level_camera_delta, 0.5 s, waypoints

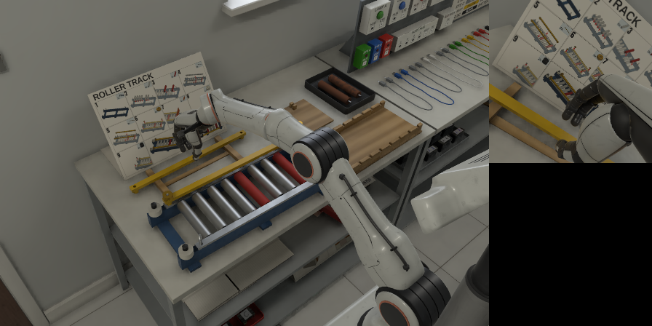R -181 1043 1129, 0 100 1, -61 -1 79, 37, tips 22 37 176, 34 95 178, 9 96 178, -14 57 94, -31 55 84. Base. Camera 1106, 0 70 72, 100 0 0

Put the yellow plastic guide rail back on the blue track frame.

R498530500500500500498t500502500i500499500m500497500r500500500l501500500 B500500500
